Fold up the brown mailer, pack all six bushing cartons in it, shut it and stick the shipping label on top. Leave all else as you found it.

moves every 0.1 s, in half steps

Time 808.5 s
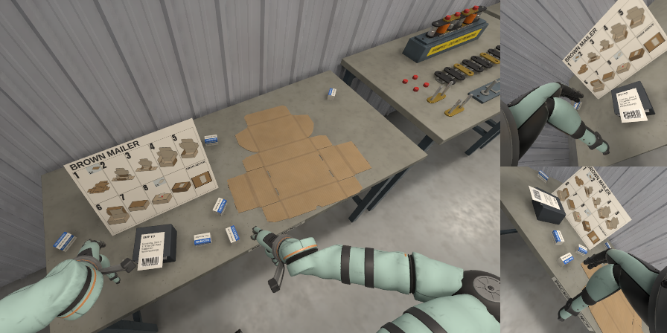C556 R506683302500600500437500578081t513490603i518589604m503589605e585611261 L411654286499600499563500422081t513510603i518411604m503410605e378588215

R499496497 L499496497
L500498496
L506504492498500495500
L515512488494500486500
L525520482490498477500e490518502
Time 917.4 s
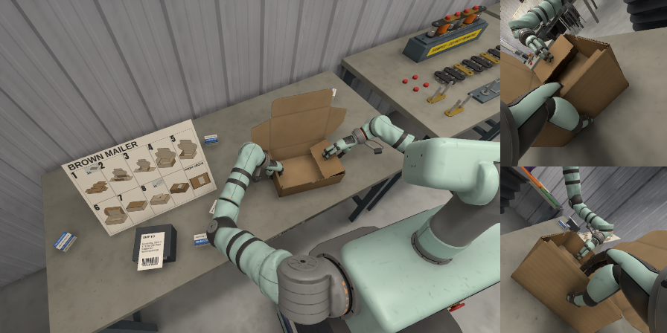C556 R575708400460591490412459477042t513512604i518566605m503567606e665682364 L518720385497600500403497474003t512468603i514453603m503452602e475679312

R497512496505500487500t500505500i499500500
R495524497507500474500
R494524499507500470500t500506500i500495500m500497500
R496520500508500471500
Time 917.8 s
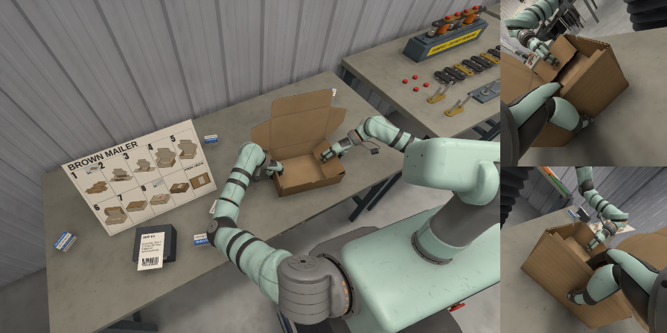C556 R575713400478597494406477475038t513515605i517566605m504566605e664679367 L518720385497600500403497474003t512468603i514452603m503452602e475679312

R499518497508500475500t500506499i501494499m500496499
R503514499506500480500t500508498i500494499m500496499
R506510501502500488500t500509498i500493499m500496499
R506508501501500494500i500493499m500496500
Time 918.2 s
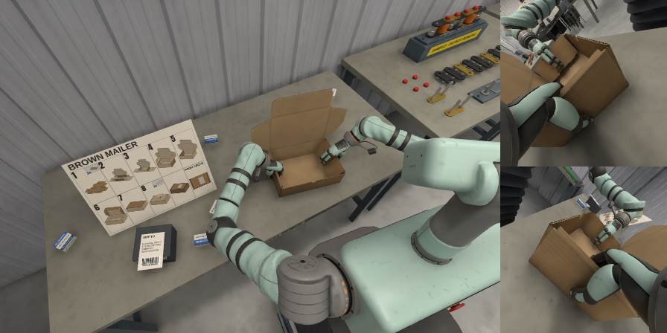C556 R576716400490599497404490475029t513521603i518562605m504563604e662676370 L518720385497600500403497474003t512468603i514452603m503452602e475679312

R506506501t501507499i500492499m500496500
R508504502t501507499i500492499m500496500 Lt505473486i502517492
R508504502t501508499i499490499m500495500
R508502502i499489498m500494499 Li501516492
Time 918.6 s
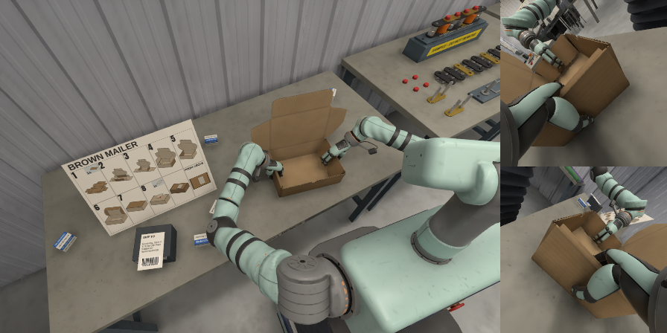C556 R577717401491600497404490475023t513525603i518560605m504561605e663676370 L518720385497600500403497474003t513468603i521453604m503452602e475679312

Rt500508498i499488497m500493498 Li497512494
Rt500509498i500487497m500492498 Li496511495
Rt501510497i500486497m500492498
Rt501511497m500492498 Lt503474487i498515494m501509496
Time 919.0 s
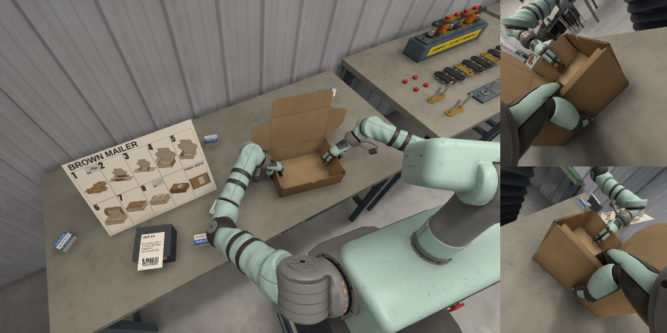C556 R577717401491600498404491475019t513527603i518558605m504558605e663676369 L518720385497600500403497474003t513467603i519451604m503451602e475679312

Rt501512496i499487496
Rt501514496i499486496m500492498
Rt501515495i499485495 Li500516492
R503496499t502516495i499484495m500491497
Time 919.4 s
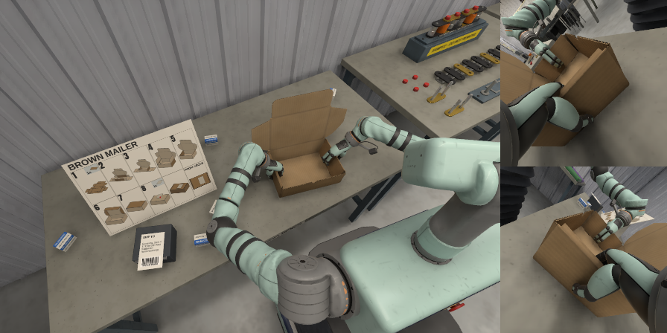C556 R578717401491600498404491475016t513528603i518556605m504557605e663676369 L518720385497600500403497474003t512467603i519452604m504451602e475679312

R503494499t502517494i499483495m500491497 L499502497
R503492499 Lt503473486i493510496
R501490498t502518493i500482494m500490497
Rt503519492i500481493m501489496
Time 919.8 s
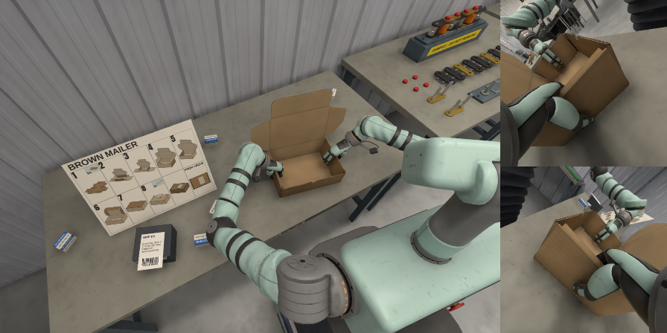C556 R578716401491600498404491475013t513529603i518554605m503555605e663676369 L518720385497600500404497474003t513467603i519451604m504451602e475679312

R498498499t503521491i500481492 Lt504474486i497515493m500510495
Rt503522491i499480492m501489496 Li498517492
R498498499t503524490
R498496499 Li497515493
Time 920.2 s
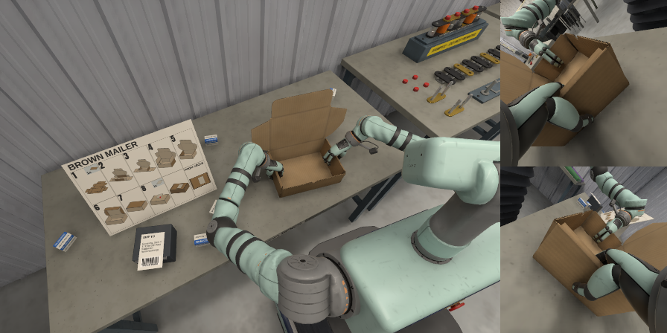C556 R578717401491600498404491475010t514529603i521551605m504552605e663676369 L518720385497600500403497474003t513467603i520452604m503451602e475679312

Rt502526488i496481492m500491496
Rt502525488i496483492
R497502496t502520492i497486494m500493497
R496508495t502514495i499489496m500495498
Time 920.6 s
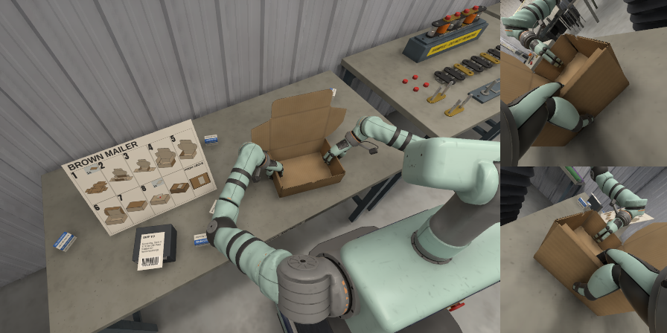C556 R578717401491600498404491475009t513530603i518551605m504552605e663676369 L518720385497600500403497474003t513468603i520452604m503452602e475679312

R495512497t502510497i499492497m500496498
R496520498t501508498i499494498m500498499
R496524498t501507498i499496498
R497522496t501506498i500497499m499500500
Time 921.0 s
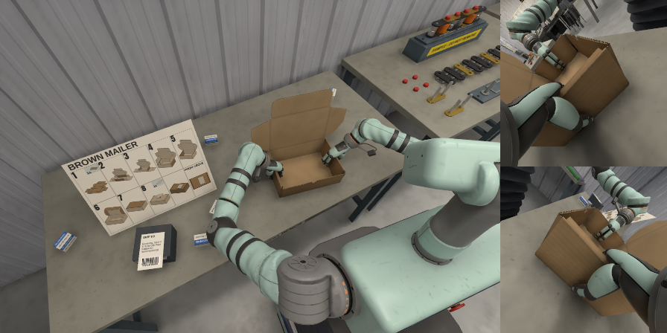C556 R577720401491600498404490475011t513527604i517551604m504551604e662678369 L518720385497600500403497474003t513467603i520452604m503451602e475679312

R499518497t501506498i500498499
R501516498t501506499
R501516498t500507498i500499500
Rt500506498
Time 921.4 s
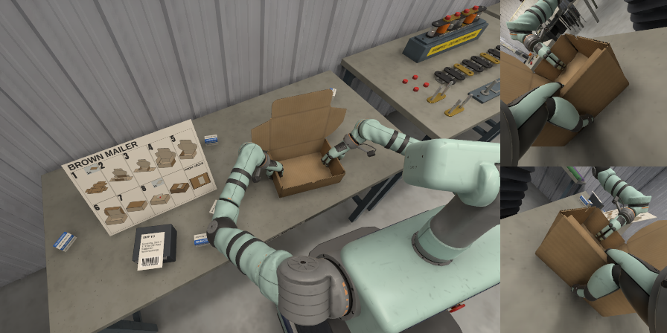C556 R577721401491600498404491475013t513526604i518551604m503552604e662678369 L518720385497600500404497474003t513467603i520452604m503451602e475679312

Rm500501500 Lt505474486i496516492
Rt500506499
hold
R501516498 Li501517492m501509496
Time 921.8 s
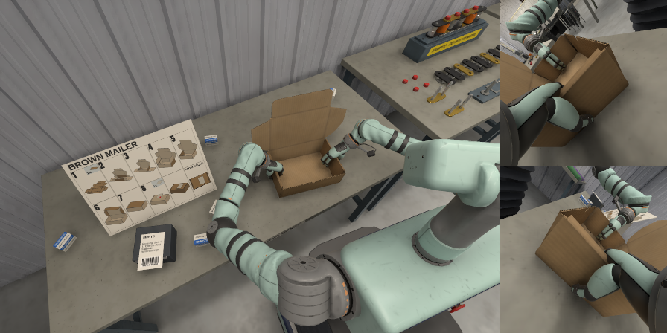C556 R577721401491600498404491475013t513526604i518551604m503553604e662678369 L518720384497600500403497474003t512467603i514452604m503451602e475679312

R501518498
R501522498
R504524497i500499500 Li497515492
R504526497
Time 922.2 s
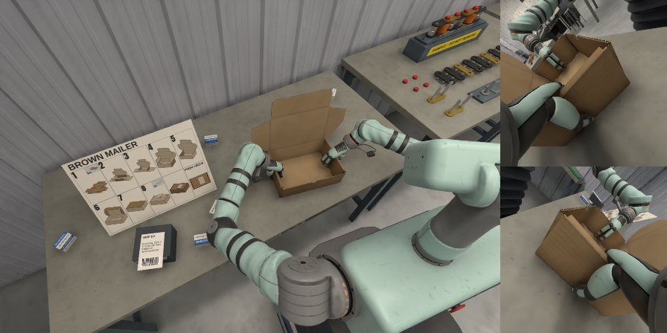C556 R577721401491600498404491475014t513526604i518551604m503553604e662678369 L518720385497600500404497474003t514468604i524452604m504452602e475679312

hold
Rt501506498 Li492514494
hold
Li493515493m500509495
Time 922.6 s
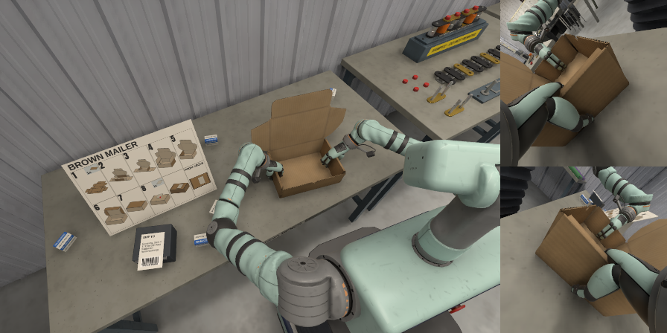C556 R577721401492600498404491475014t513526604i518551605m503553604e661678369 L518720384497600500404497474003t513467603i516451604m504451602e475679312

Li499517492
hold
R503512499
R504494497
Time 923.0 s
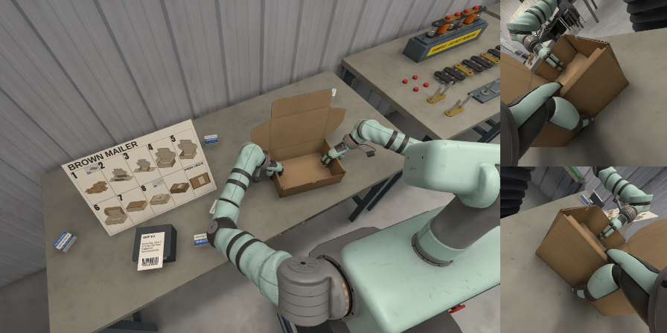C556 R577721401492600498404492475014t513526604i518552605m503553604e661678369 L518720384497600500403497474003t513468603i514452604m503452602e475679312

R504488497
R503490499i500498499m500499500
hold
Rt500504499
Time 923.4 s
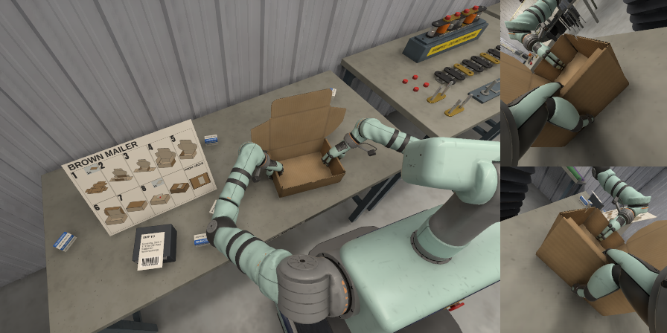C556 R577720401491600498404491475012t513527604i518552604m503553604e662678369 L518720385497600500403497474003t513468603i514452604m503452602e475679312

Lt503474486i503517492m501509496
hold
L499500497501500498500t502478489i503515494m501508497
L500500496502500492500t502483493i503511496m500506498
L501502494504498488500t501488495i503508497m500505498
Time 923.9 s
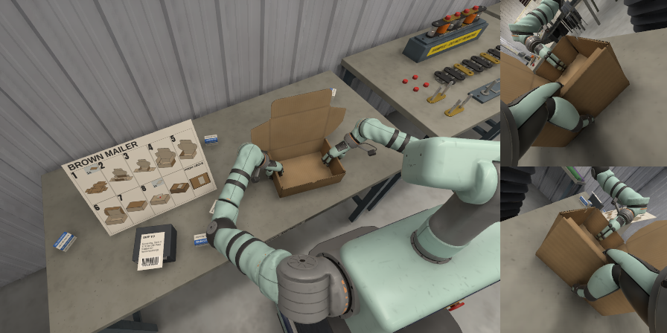C556 R577720401491600498404491475012t513527604i518551604m503552604e662678369 L518720385501600501403501474004t513469604i517452604m504452602e475679311

L501504494505498487500t500490496i500505498m500503498
R499498497 L503508495505500487500t499491497i500503499m500502500
L502512496503500490500t500492497i500501499m500500501
L500518496t500492498i500499500m500499501
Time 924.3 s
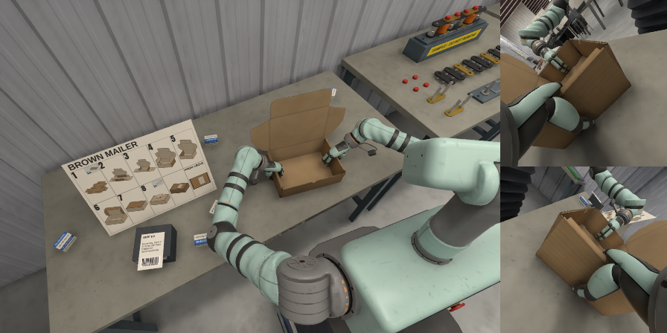C556 R577719401491600498404491475012t512527604i518551604m503552604e662677369 L519720384507600503404507474006t512472604i518453603m504452603e475681309

L499522497t500492498
L499524497t501491497i500501500m500498501
L497526496i500501500m500498501
L497528496
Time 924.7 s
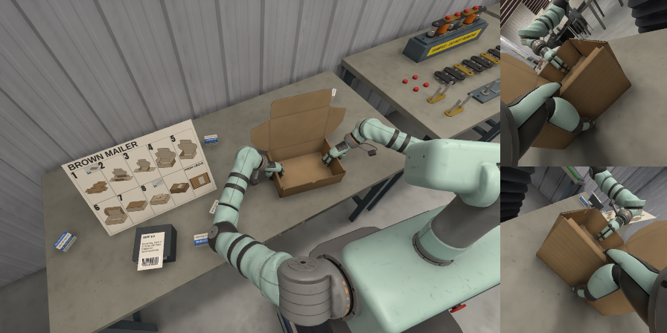C556 R578720401491600498404491475012t512527604i518551604m503552604e662677369 L519721384507600503404507474009t512473604i518452604m504450604e475682310

Lt501491498
L495528497
hold
hold
L495510497498500499500i499500500
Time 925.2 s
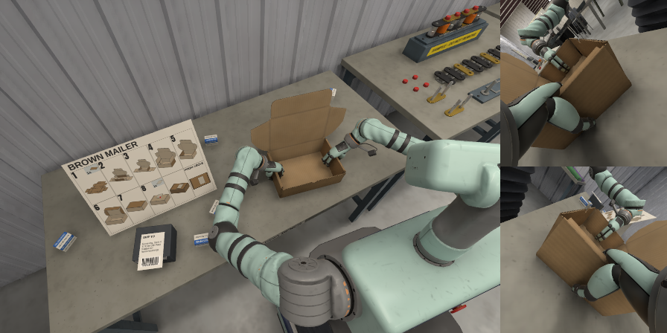C556 R578720401491600498404491475012t512527604i518551604m503552604e662678369 L519721385507600503404507474010t512473605i518452604m504450604e475682310

Rt501505499 L493494496t501491498
L495492497501500498500t501493498
Rt501504499 Li500501499
Ri500498500
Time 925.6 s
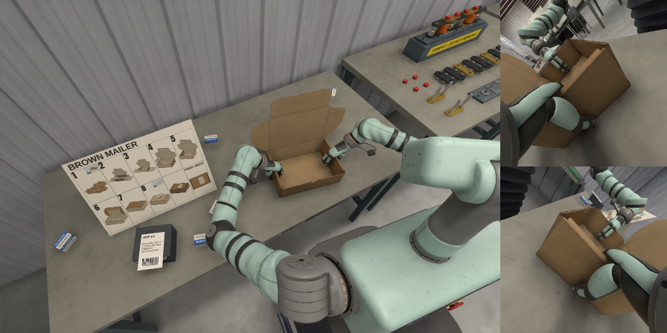C556 R577720401491600498404491475011t513528604i518551604m503552604e662678369 L518720385505600502404506473009t513471604i517450604m504449604e474681310

Li501503499
hold
L501498498
Rt501505499
R498496499t501507498i500496499m500499500 Lt500492498i500503499m500501500
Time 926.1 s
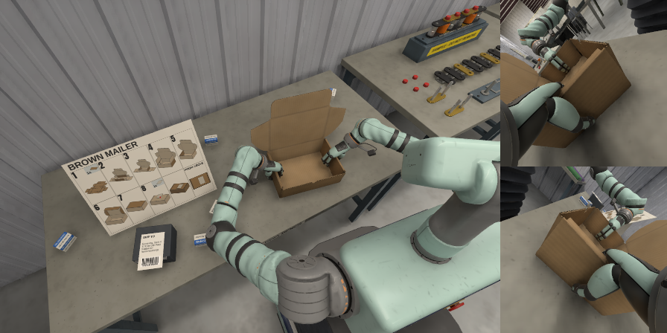C556 R577720401491600498404491475011t513528604i518551605m503552604e662678369 L518720384506600503404506473008t513471604i518451604m504449604e474681309

R493496510500496500500t502512496i499493497m500497499 L496496503501498498500t501487496i499506498m500503499
R487496525500492500500t502514495i499492497m501496499 L492496507501492498500t501485495i499507498
R478498543500488500500t502515495 L488496514500488500500i499507498m500503499
R471498555500484500500i500496499 L485494519500484500500t501485494
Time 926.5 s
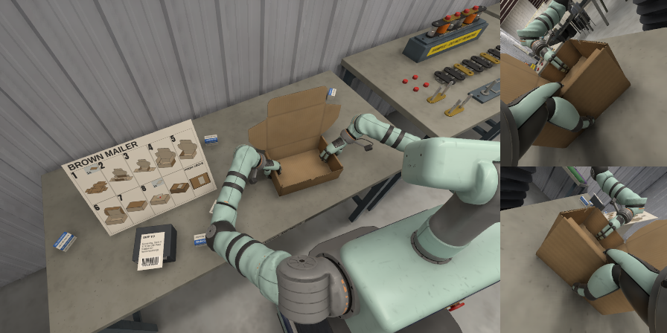C556 R575720407492600497405491469006t513529603i517547603m504549603e656676373 L516720386505600503405506468005t513470604i517453604m504451604e474680310

R471498560501482503500m500499500 L486496522501482498500i500507497
R471496555501482503500t501514495 L489498521501482498500
R479496541502488501500i500495498m500498499 L492498516501486498500
R486498527502492501500 L494498511503492499500
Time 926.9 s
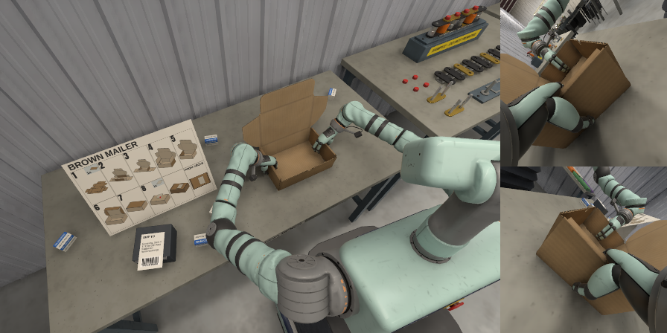C556 R569720418492600496410491458006t513530604i517547604m504548603e640672378 L514719391505600503410506457005t513470604i517453604m504452604e475680311

R494498512 L498498504503496499500
Rm500499500 L501498498
hold
Ri500496499
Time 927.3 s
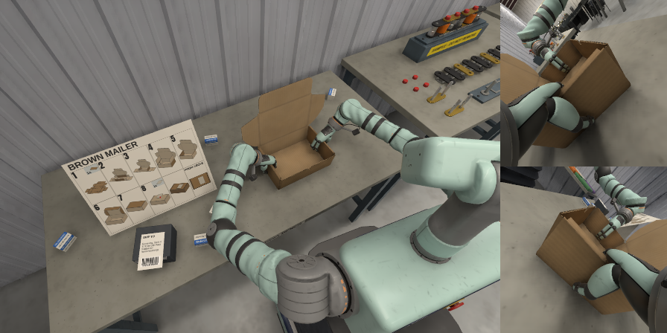C556 R568720421492600496411491456005t513530604i517547604m504548604e636671379 L513720392505600504411506455005t513470604i517453604m504452604e475680311

hold
Rm500498499
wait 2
Rt501510497i500497499m500499500 L500496496t500489497i500505499
Rt500503499i500499500 Lt500497499i500501500m500501500
Rt500499500i500501500m500501500 Lt500501500i500499500m500499500
Rt500499500i500502500m500502500 Lt500501500m500498500
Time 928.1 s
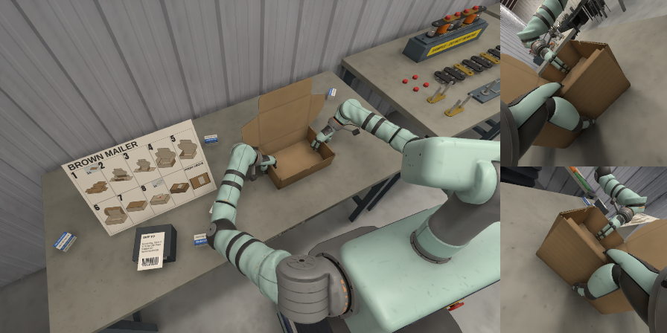C556 R568720421492600496411491456007t513529604i518548604m504549604e637671379 L513720392505600504411506455007t512471604i518452604m504451604e475680311

Rt500498500i500502500m500503500 Lt500502500i500498500m500497500
Rt500498500i500503500m500503500 Lt500502500i500498500m500497500
Rt500493500i500507500m500507500 Lt500507500i500493500m500494500
Rt500488500i500515500m500513501 Lt500512500i500485500m500488501
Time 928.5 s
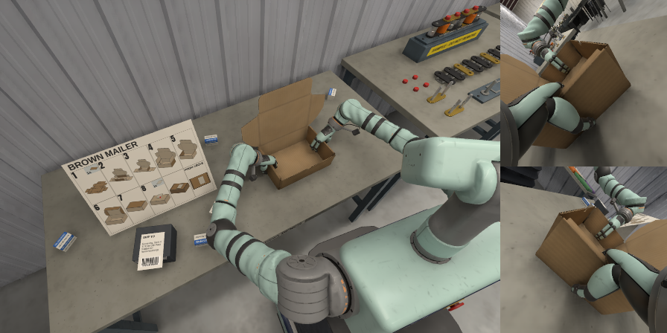C556 R568720421492600496411491456015t513526604i518552604m504553604e636671379 L513720392505600504411507455014t512474604i518448605m504447604e475680311

Rt500483501i500523500m500520501 Lt500517500i500477499m500483501
Rt500484501i499525499m500520501 Lt500517500i500475499m500480501
Ri500512500m499519499 Li500489500m500483500
Rt500494500i500502501m499513499 Li500499501m500488499
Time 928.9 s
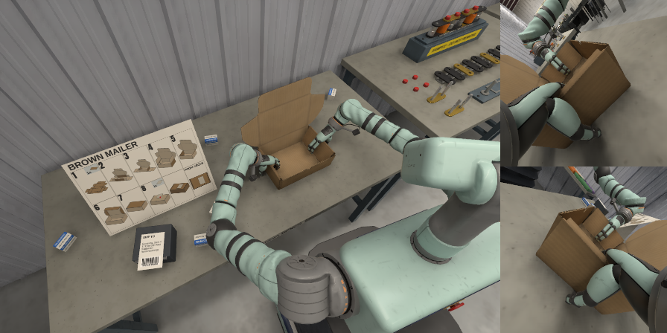C556 R568720421492600496411491456056t513508605i517578604m504576605e636671379 L513719392506600504411507455055t512492605i518422604m504426605e475680311

Ri500496501 Lm500493499
Ri500495501m500497501 Lm500500499
Rm500492501 Li500503500m500505500
Ri500496500m500491501 Li500503500m500507501
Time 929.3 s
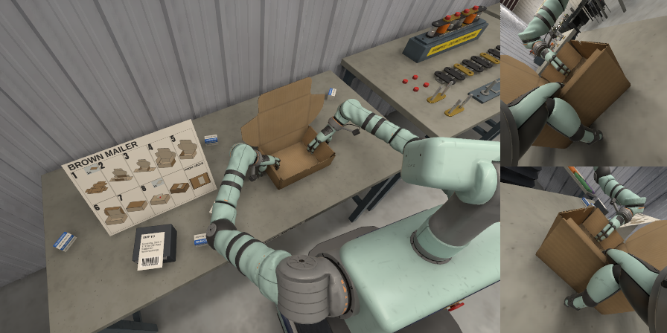C556 R568720421492600496411491456058t513506605i518574605m503579605e636672379 L513719392506600504411507455058t512495604i518425605m503422604e475680311

hold
hold
R501496498 L501492498i500502500
R501492498 L499472497i500502500
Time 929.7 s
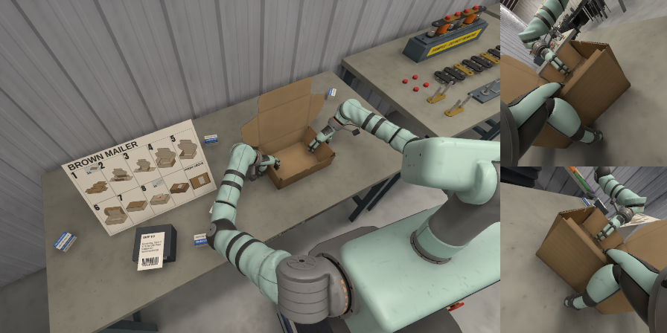C556 R568720421492600496411491456055t513506605i518573605m503574605e636671379 L513719392506600504411507455055t512495604i518427605m504426605e475680311

R501486498 L499450497
R501484498 L501428498e489474512
R502484496 L496414498500498500500
R502484496 L477408492499492502500
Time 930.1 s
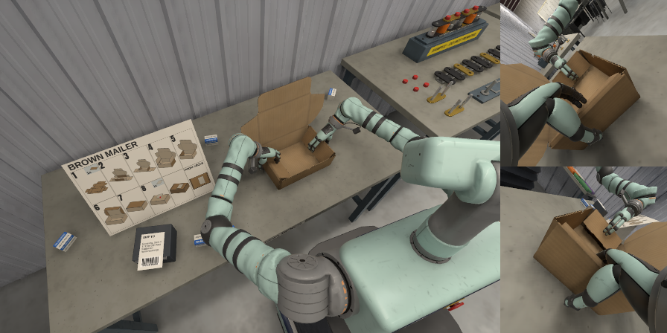C556 R568717421492600496411491456055t513506605i518573605m503574605e637671380 L512705392505600504411507454055t512495604i518428605m503427605e471674312

R499484497 L455408490500488504500i500500501
R499482497 L434420488501482507500i500499500
R500480496 L419432487501478507500
R502478496 L413436486501476507500
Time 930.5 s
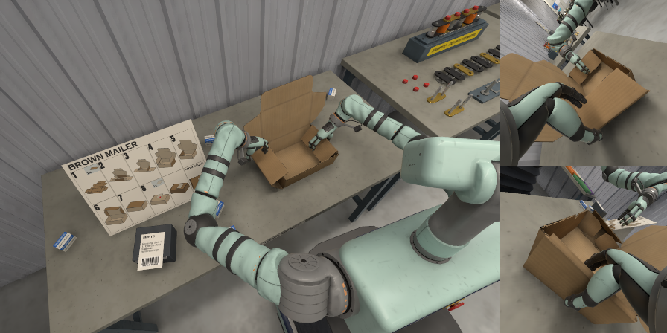C556 R568714421492600496411491456055t513506605i518572605m503574605e638669380 L498687390500600505418503443055t512495604i518428605m503427605e462663308

R504478497i501500500 L410436487501476507500
R504478497 L413436486502476510500
R501478498 L414434483502476510500
R501478498 L415434481502476510500
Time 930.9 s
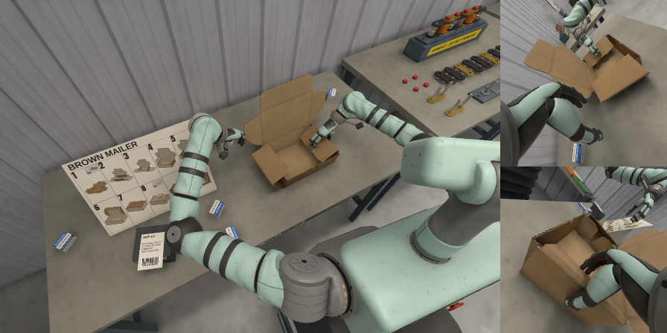C556 R568710421492600496411491456055t513506605i518572605m503574605e639668381 L478673387493600506430499428055t512495604i518427605m503427605e454652301

R503478499i499500500 L414436483500476509500
R503476499i499501500 L415436485500476509500
R501476498 L414438487502476510500
R503474499 L414436487502476510500
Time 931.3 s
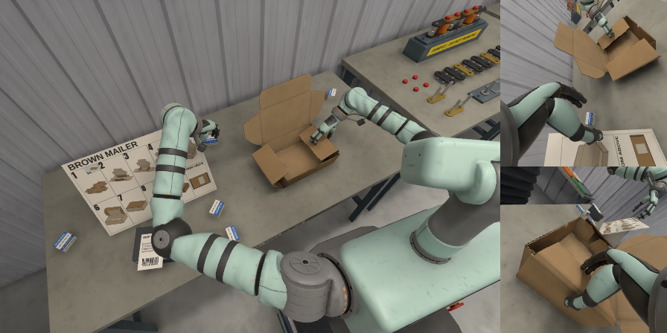C556 R568705421492600496411491456055t513506605i518573605m503574605e640666382 L458660384485599504445495417055t512495604i518427605m503427605e451642296

R503474499 L414436487502474510500
R501474498 L417436486502474510500
R502474496 L419440487502470513500
R502476496 L419448496503462515500
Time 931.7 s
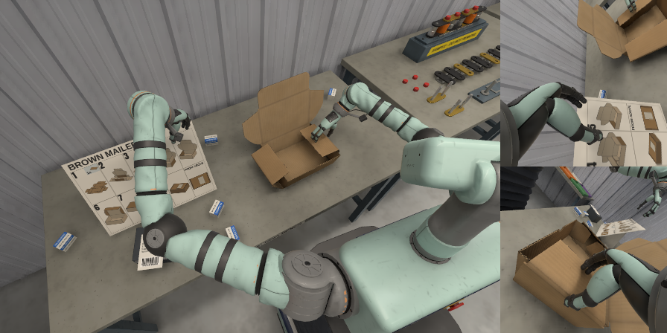C556 R568700421492600496411491456055t513506605i518573605m503574605e641663382 L438646381478597502464493407055t512495604i518427605m503427605e450634295

R504478497 L419458508504452518500
R503478499 L430472518503448520500
R501480498 L440482525502446522500
R502482496 L443484527504446522500
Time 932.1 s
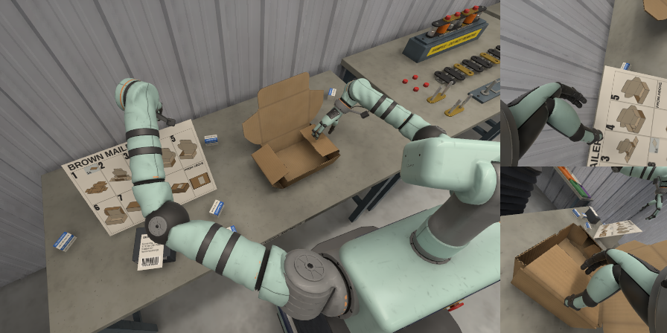C556 R568696421492600496411491456055t513506605i518573605m503574605e641661383 L421640384467594492503493400055t512495604i518427605m503427605e453628301

R502482496 L447484524504446522500
R501480498 L448484522504446522500
R503482499 L453486521502452522500
R503488499 L476490512502474514500
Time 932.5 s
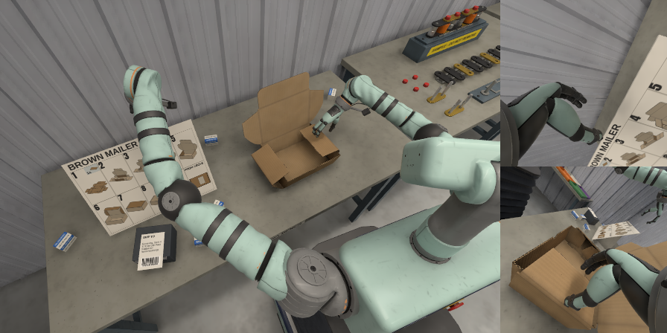C556 R568692421492600496411491456055t513506605i518573605m503574605e642660384 L408637388460589479542498409055t512495604i518427605m503427605e459624312

L496494503501492507500
hold
L504498497
hold
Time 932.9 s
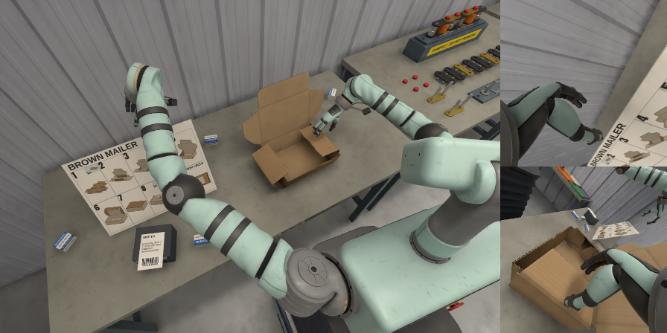C556 R568692421492600496411491456055t513506605i518573605m503574605e642659384 L407637389458588478545499411055t512495604i518427605m503427605e460623313

hold
R504498497 L505498498
L505498498
L505498498
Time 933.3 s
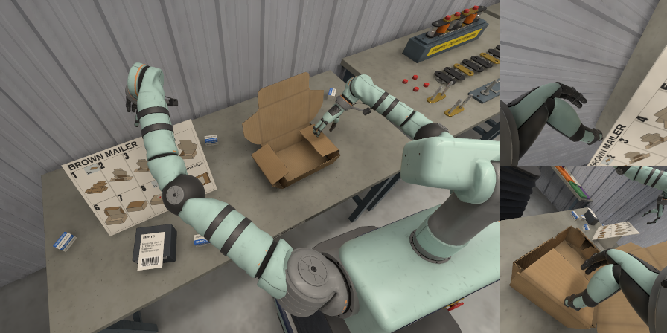C556 R568692421492600496411491456055t513506605i518573605m503574605e642659384 L407637389458588478545499411055t512495604i518427605m503427605e460624313

hold
hold
hold
B500500494
B499501481
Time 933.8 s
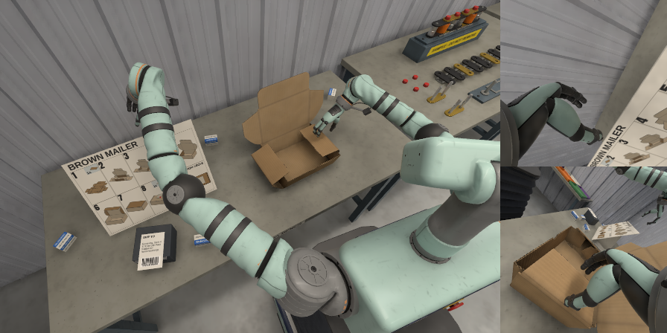C556 R569692421492600496410491457055t513506605i518573605m503574605e643659383 L408637391458588478545499410055t512495604i518427605m503427605e461624314

B497502465
B497502451
B497502441
B496503438
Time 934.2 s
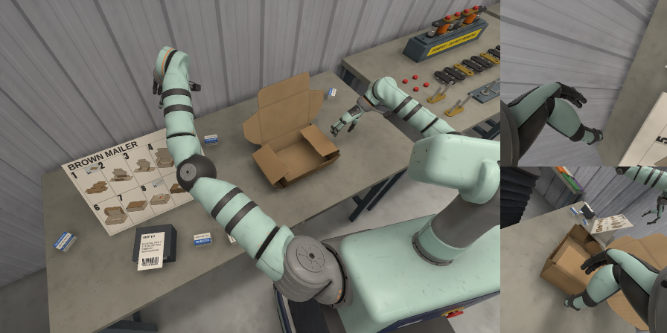C556 R589692420491600498405491470055t513506605i518573605m503574605e657659372 L426637413455588484531499405055t512495604i518427605m503427605e467624330

B496503441
B497502450
B498501464
B499501480
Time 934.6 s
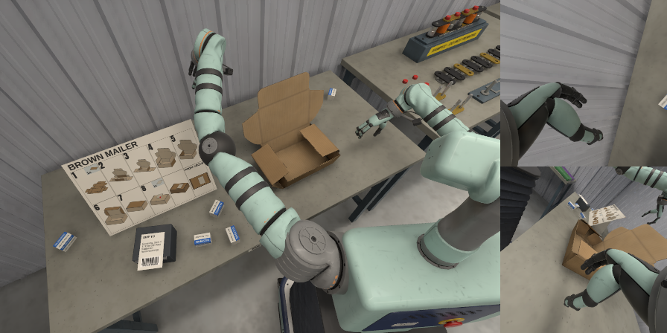C556 R611692416491600499402491484055t513506605i518573605m503574605e670659359 L448637433453588491517499401055t512495604i518427605m503427605e476624345

hold
hold
hold
hold
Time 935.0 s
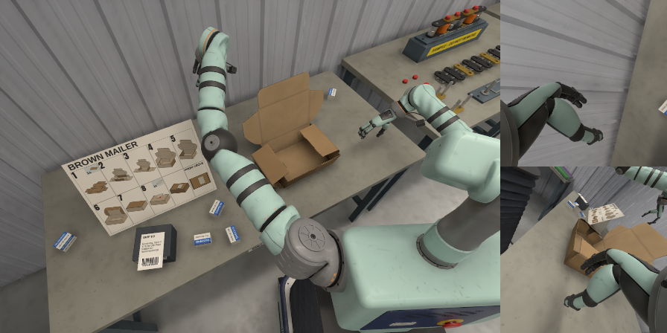C556 R612692415491600499401491486055t513506605i518573605m503574605e671659357 L450637435453588492515499401055t512495604i518427605m503427605e477624347

hold
hold
hold
L502502496
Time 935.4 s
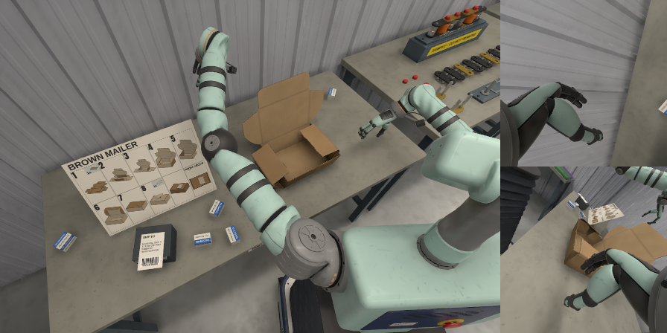C556 R612692415491600499401491486055t513506605i518573605m503574605e671659357 L450637435453588492516499401055t512495604i518427605m503427605e477624346

L502524496
L504550497
L501572498
L498586499
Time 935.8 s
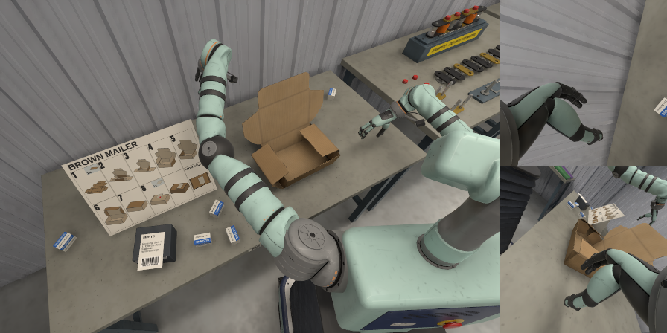C556 R612692415491600499401491486055t513506605i518573605m503574605e671659357 L450648435453588492516499401055t512495604i518427605m503427605e474630345

L497594496
L497598492
L499598488
L501598489
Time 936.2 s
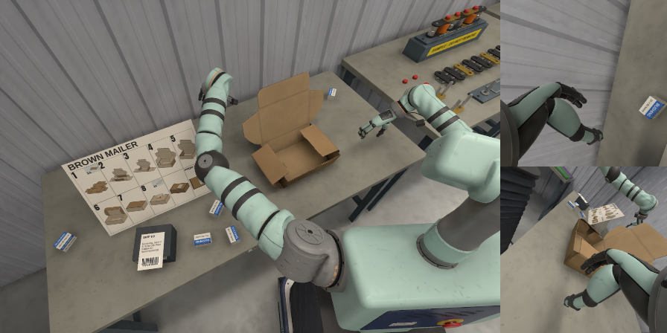C556 R612692415491600499401491486055t513506605i518573605m503574605e671659357 L449670435453588492516499401055t512495604i518427605m503427605e470641341

L500596496
L501594498
L503580499e513530505
L503562499
